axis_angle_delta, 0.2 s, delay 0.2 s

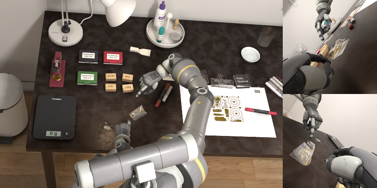R 562 -499 804, 9 32 -94, 24 91 33, 0, tips 29 68 79, 24 95 100, 5 33 60, -8 31 57, -19 32 59. L 494 -294 767, 33 -22 -92, -53 76 -37, 0, tips 27 -65 80, 24 -92 102, 5 -33 54, -8 -32 50, -18 -32 46. Camera -20 426 2360, 31 -48 -82, -72 -68 12

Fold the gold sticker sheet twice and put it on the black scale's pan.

right position: -0.2 -0.2 -0.3; rotation: -0.72 0.27 -0.65 2.3; thumb: -0.2 -0.2 0.1; index: 0.0 -0.3 0.1; middle: 0.0 0.1 -0.7; ring: 0.0 0.1 -0.8; little: 0.1 0.0 -1.3
left position: -0.3 0.9 0.0; rotation: 0.00 0.00 -1.00 1.7; thumb: 0.0 0.0 0.0; index: 0.0 0.1 0.0; middle: -0.1 0.0 0.0; ring: 0.0 0.0 0.0; little: 0.0 0.1 0.1
